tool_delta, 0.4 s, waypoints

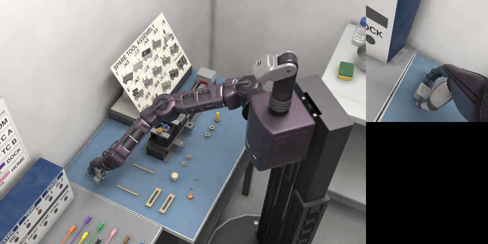R -366 1514 1035, -9 99 -11, -76 1 65, 39, tips 12 13 104, 20 65 105, 6 65 105, -8 34 56, -18 33 50. Base. Camera 2391, -1 75 66, 100 2 0

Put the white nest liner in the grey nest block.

R500500500500500500485t500512500i500488500m500488500r500500499l499500499 B500500500
